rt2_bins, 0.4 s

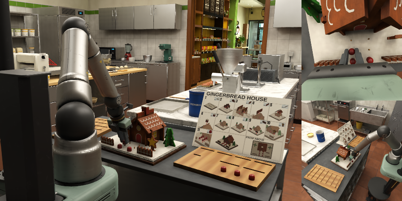R 537 178 53, 34 -4 -94, -11 -99 0, 20. Base. Camera -562 -598 525, 85 49 -20, 50 -87 1

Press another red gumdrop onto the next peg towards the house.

0 128 128 118 128 128 128 254 128 128 128
